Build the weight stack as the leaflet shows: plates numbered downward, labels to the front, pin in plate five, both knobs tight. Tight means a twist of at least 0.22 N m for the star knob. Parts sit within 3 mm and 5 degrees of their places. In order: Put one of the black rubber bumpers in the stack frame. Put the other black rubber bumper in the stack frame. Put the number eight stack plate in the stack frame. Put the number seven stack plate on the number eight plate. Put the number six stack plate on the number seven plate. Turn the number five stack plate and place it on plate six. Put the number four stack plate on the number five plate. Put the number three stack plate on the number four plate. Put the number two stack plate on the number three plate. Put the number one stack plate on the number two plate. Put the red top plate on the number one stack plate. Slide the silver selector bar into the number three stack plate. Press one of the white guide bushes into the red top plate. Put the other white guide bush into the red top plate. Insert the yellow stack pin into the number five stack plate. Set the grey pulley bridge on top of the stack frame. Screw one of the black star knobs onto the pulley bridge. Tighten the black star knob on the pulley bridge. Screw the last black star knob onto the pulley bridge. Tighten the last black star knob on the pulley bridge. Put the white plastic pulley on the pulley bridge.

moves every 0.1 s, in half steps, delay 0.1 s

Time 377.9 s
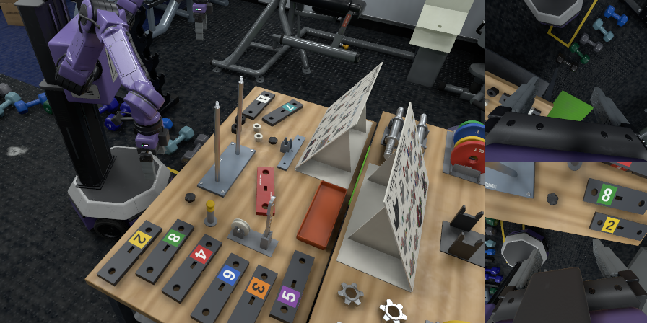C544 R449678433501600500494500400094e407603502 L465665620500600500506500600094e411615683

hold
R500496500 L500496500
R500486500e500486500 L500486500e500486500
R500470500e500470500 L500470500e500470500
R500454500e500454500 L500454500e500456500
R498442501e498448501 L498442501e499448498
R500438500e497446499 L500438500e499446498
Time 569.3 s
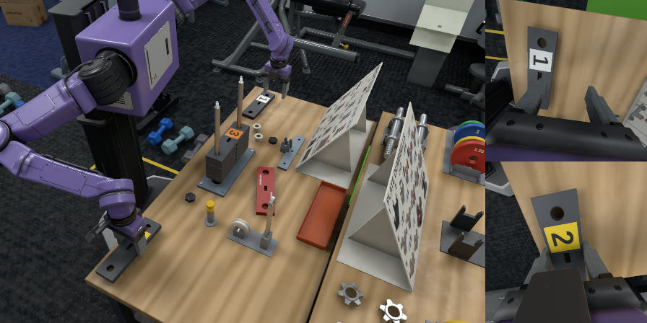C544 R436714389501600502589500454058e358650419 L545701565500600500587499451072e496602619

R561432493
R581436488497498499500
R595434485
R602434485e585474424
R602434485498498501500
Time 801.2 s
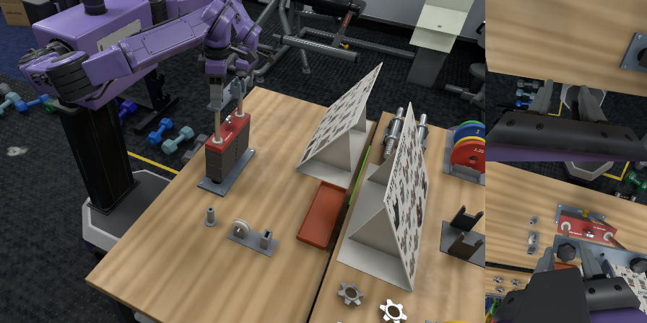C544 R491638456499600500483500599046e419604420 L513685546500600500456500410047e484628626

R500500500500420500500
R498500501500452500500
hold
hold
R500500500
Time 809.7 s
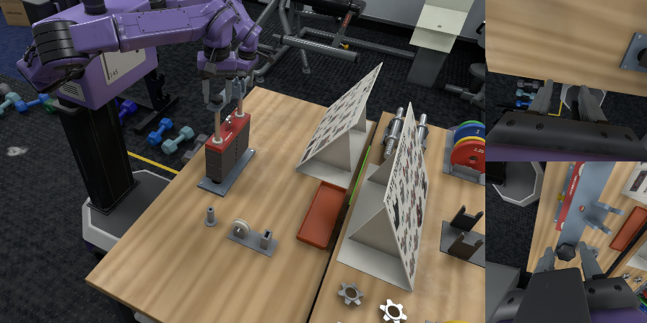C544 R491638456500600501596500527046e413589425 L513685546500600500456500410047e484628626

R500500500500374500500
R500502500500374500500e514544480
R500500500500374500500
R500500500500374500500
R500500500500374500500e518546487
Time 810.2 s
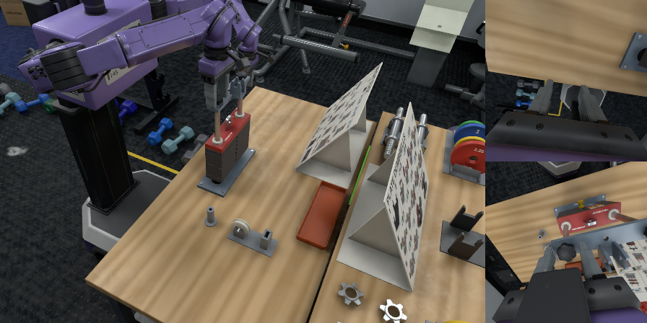C544 R491638456499600500540500592046e416597422 L513685546500600500456500410047e484628626

R500500500500374500500
R500500500500378500500
R500500500500396500500
R500500500500420500500e512532498
R498500501500452500500
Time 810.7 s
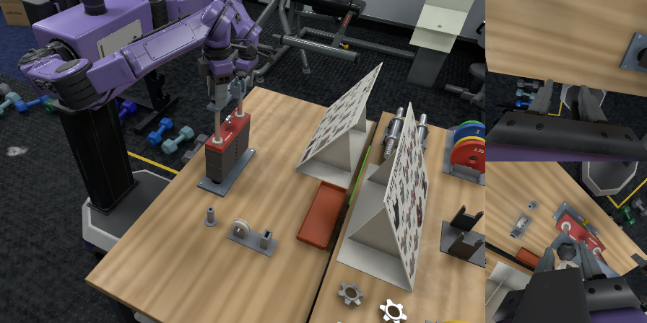C544 R491638456499600500448500585046e420607419 L513685546500600500456500410047e484628626

hold
hold
R500500500
hold
R500500500500500500493
hold
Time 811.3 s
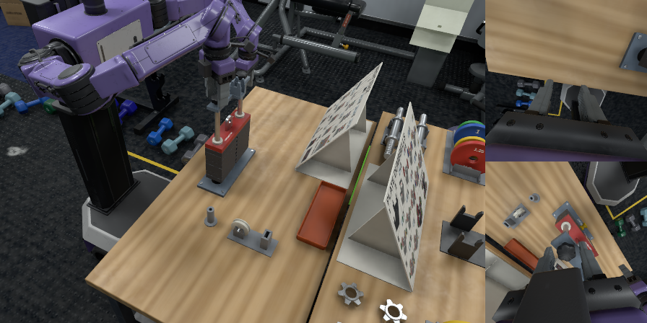C544 R491638456499600500440500580045e420609419 L513685546500600500456500410047e484628626

R500500500
R500500500500500500493
hold
R500500500500500500493
hold
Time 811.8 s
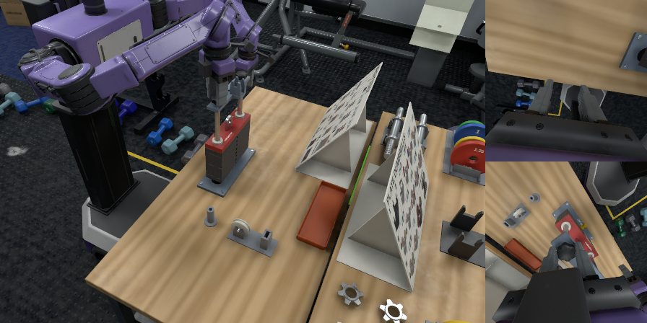C544 R491638456499600500440500580032e420609419 L513685546500600500456500410047e484628626

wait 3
R500502500
R500502500500504500500
R500504500500522500500
R500504500500546500500
R500504500500580500500
R500504500500606500500e487464505
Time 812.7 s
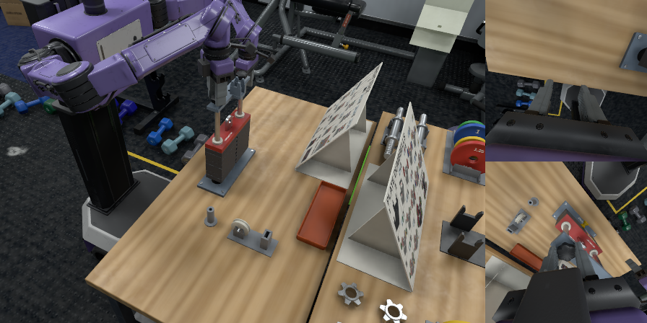C544 R491638456499600500461500592032e419606419 L513685546500600500456500410047e484628626

R500504500500622500500
R500504500500626500500
R500504500500628500500e485458511
R500504500500628500500
R500504500500628500500
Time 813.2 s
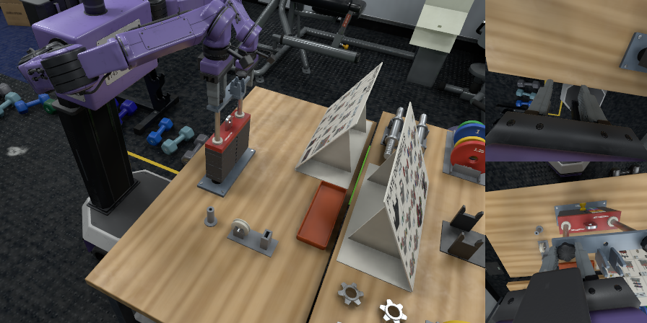C544 R491638456500600500553500585032e416596422 L513685546500600500456500410047e484628626

R500504500500628500500e488458519
R500504500500628500500
R500504500500628500500
R500502500500628500500e488460528
R500502500500626500500
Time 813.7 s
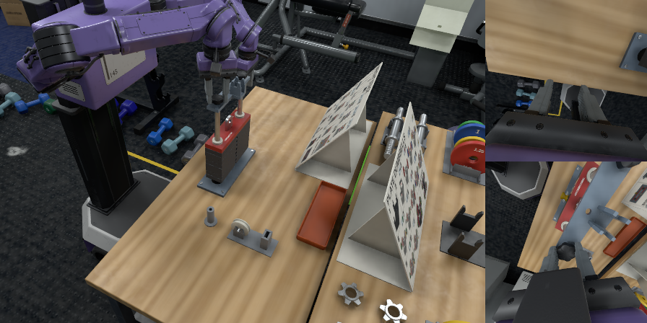C544 R491638456500600501600500503032e413586427 L513685546500600500456500410047e484628626

R500502500500626500500
R498502501500626500500e489462534
R498502501500628500500
R498502501500628500500
R500502500500626500500
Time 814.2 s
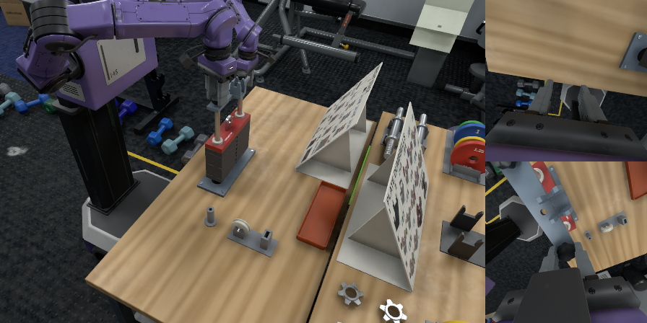C544 R491638457501600500558500418032e410578435 L513685546500600500456500410047e484628626

R500502500500626500500e493468543
R500502500500626500500
R500502500500626500500
R500502500500626500500
R500502500500628500500e497478552
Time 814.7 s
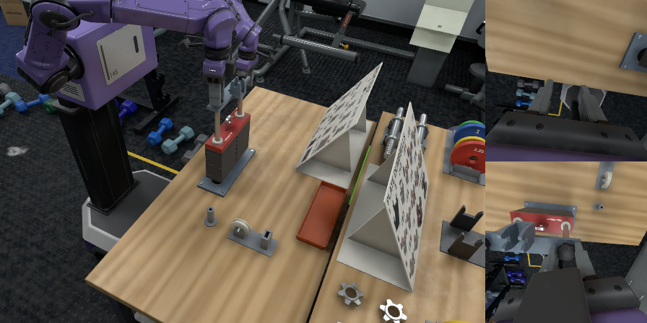C544 R491638457501600500474500403032e409572443 L513685546500600500456500410047e484628626

R500502500500628500500
R500502500500626500500
R500502500500626500500
R500502500498626501500
R500502500498626501500e504492555
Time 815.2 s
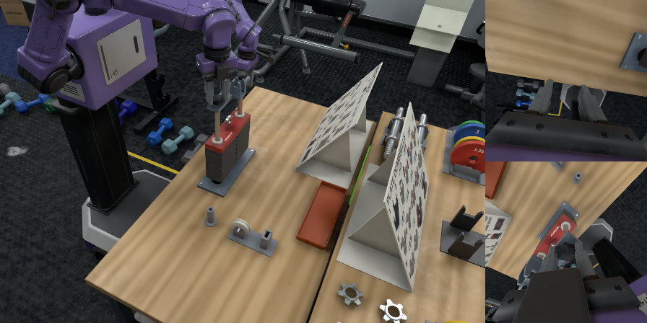C544 R491638457500600499402500478032e409567458 L513685546500600500456500410047e484628626

R500502500498626501500
R500502500498626501500
R500502500498624501500
R500502500498604501500
R500502500500580500500
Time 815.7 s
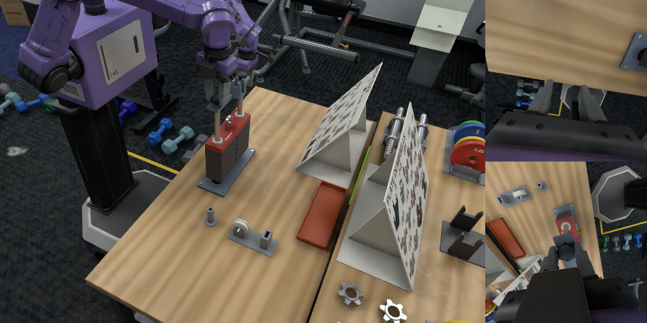C544 R491638456499600499425500566032e410567470 L513685546500600500456500410047e484628626

R500502500500546500500
R500502500500522500500
hold
hold
hold
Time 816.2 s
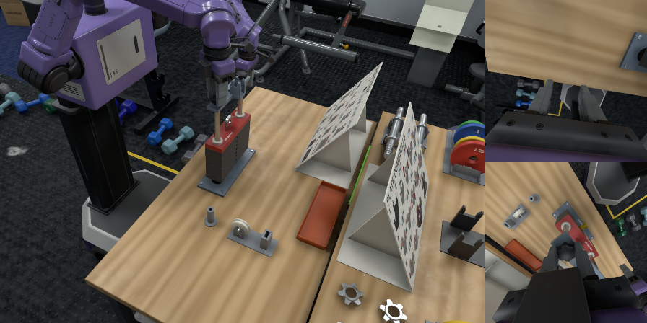C544 R491638456499600499441500581032e410567473 L513685546500600500456500410047e484628626

R500502500500498500514
hold
hold
hold
R500498500500486500500
R500498500500466500500
